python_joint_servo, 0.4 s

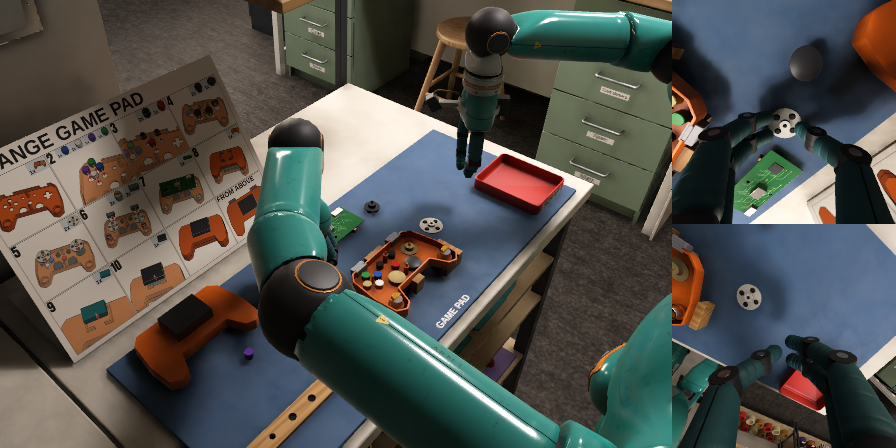R joints 112 81 -69 101 -77 96 -77, 511 -281 103, 0 0 -100, 57 -82 0, 3, tips 0 -11 146, 12 9 147, -12 9 147. L joints 123 34 -88 60 -77 85 87, 616 30 28, 0 0 -100, 81 59 0, 22, tips 0 20 145, 12 -19 147, -12 -19 147. Torso joints 380. Base. Camera 147 525 720, 47 -58 -66, -78 -63 0
right.servo_j([1.956, 1.414, -1.208, 1.769, -1.349, 1.683, -1.350])
right.gripper.move(0.003)
right.move_thumb(0.000, -0.011, 0.146)
right.move_index(0.012, 0.009, 0.147)
right.move_middle(-0.012, 0.009, 0.147)
left.servo_j([2.146, 0.595, -1.528, 1.050, -1.337, 1.488, 1.526])
left.gripper.move(0.022)
left.move_thumb(0.000, 0.020, 0.145)
left.move_index(0.012, -0.019, 0.147)
left.move_middle(-0.012, -0.019, 0.147)
torso.move(0.380)
base.move(0.000, 0.000, 0.000)

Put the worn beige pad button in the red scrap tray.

right.servo_j([1.973, 1.347, -1.209, 1.767, -1.351, 1.702, -1.284])
right.move_middle(-0.012, 0.010, 0.147)
left.servo_j([2.152, 0.596, -1.526, 1.048, -1.334, 1.495, 1.525])
left.gripper.move(0.024)
left.move_thumb(0.000, 0.021, 0.145)
left.move_index(0.012, -0.020, 0.147)
left.move_middle(-0.012, -0.020, 0.147)
